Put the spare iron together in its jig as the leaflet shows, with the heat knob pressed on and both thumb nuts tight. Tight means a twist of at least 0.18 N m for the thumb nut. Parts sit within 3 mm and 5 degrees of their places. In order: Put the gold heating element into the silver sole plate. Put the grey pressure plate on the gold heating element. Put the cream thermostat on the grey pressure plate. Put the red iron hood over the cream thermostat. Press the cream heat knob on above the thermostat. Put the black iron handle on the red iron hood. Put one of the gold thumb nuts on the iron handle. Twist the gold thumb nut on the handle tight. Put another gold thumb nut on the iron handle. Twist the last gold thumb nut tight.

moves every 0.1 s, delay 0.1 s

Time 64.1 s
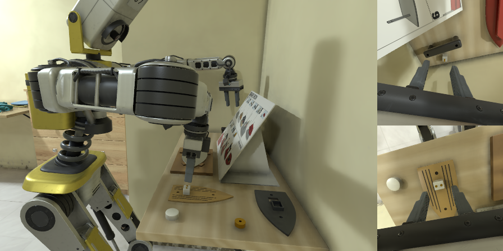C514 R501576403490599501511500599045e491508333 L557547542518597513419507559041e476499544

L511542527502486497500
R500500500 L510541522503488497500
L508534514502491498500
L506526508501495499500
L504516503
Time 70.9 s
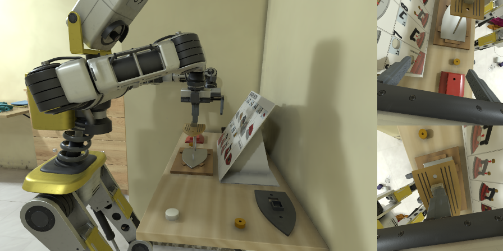C514 R507551473501600510599500489000e497490397 L523552518493579439401503516109e455510555

L482500478483498504500
L483501478483498504500
L485502477482498504500
L486504477482498504500
L486505478483498503500
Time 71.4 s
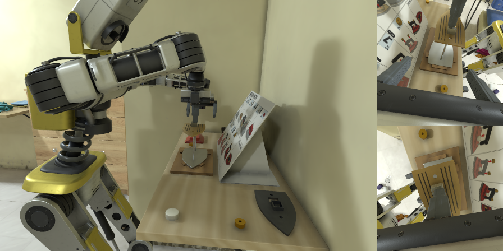C514 R507551473501600510599500489000e497490397 L513552505491554416401502512109e447513558

L488505476483498503500
L489505476483498503500
L492505479486499502500
L495504485490499501500
L498503492
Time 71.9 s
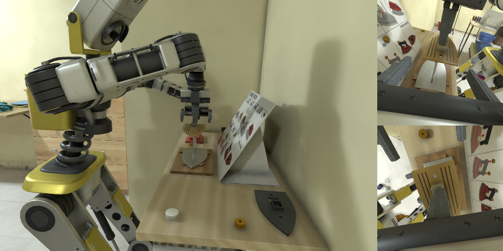C514 R507551473501600510599500489000e497490397 L507554492493525403400500508109e446515558

hold
hold
hold
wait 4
L501501497
L500502492
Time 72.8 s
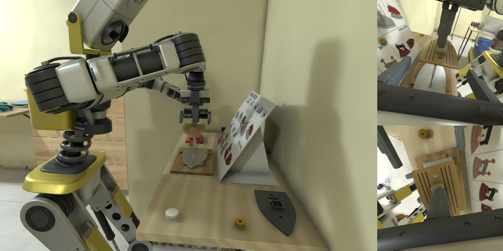C514 R507551473501600510599500489000e497490397 L507555490493521403400500507109e446516558

L500504487
L500505484e508499499
L499504484
L499503486499500500500
L500503490
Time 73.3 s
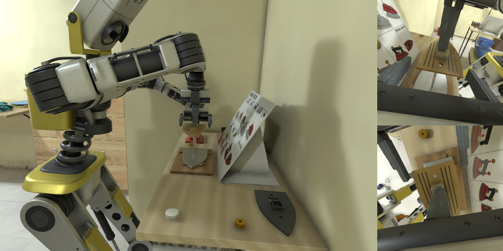C514 R507551473501600510599500489000e497491397 L507557482493521402400500507109e449515557

L501502494
hold
hold
hold
L500500501500500500496
hold
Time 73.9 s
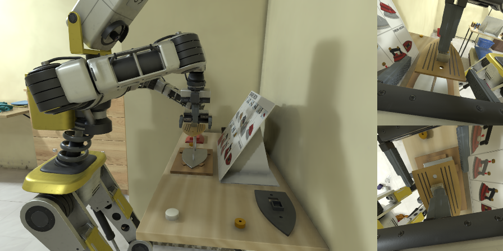C514 R507551473501600510599500489000e497490397 L507557480493520402400500507109e450516557

L500500500500500500496
hold
L501501500500500500496
hold
L500501500500500500496
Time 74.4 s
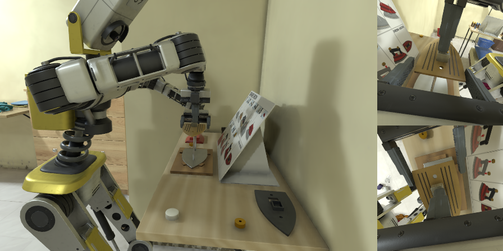C514 R507551473501600510599500489000e497491397 L507557480493520402400501507098e450516557

L500500501
L501500501500500500496
hold
L501500500500500500496
hold
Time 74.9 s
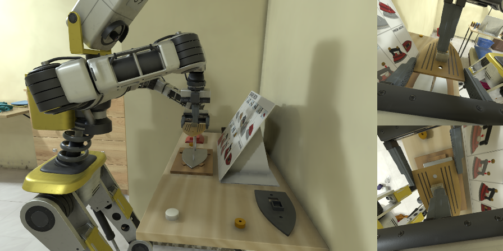C514 R507551473501600510599500489000e497490397 L506557480492520402400501508090e450516557

L501500500500500500496
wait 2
R500502500
R499500500
R498497500
R498495500
hold
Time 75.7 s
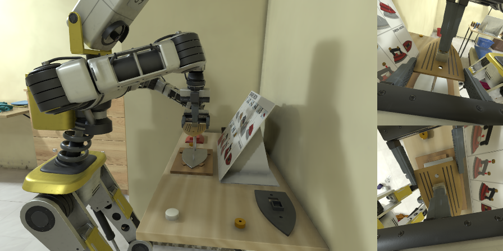C514 R506550474501600510599500489000e497490397 L507557480492521402400501508089e450516557

hold
hold
R500500499500500500540
R500500500500500500540
R500500500500500500540
R500500500500500500511
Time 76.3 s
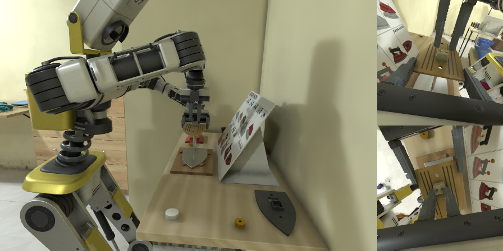C514 R506549473501600510599500489034e497490397 L507557480492520402400501508089e450516557

hold
hold
R500502500
R500504499500498500500
R500506499
